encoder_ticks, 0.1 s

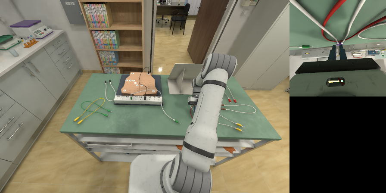R joints 23 53 92 -14 89 -9, 419 -206 31, -82 9 -57, -11 -99 0, 10. Torso joints 541. Base. Head 0 48. Camera 3 150 690, 67 0 -74, 0 -100 0
2306,2652,3094,1894,3059,1942,10,541,0,0,2048,2047,2594

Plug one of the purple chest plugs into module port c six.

2308,2667,3067,1901,3072,1945,10,541,0,0,2048,2047,2594
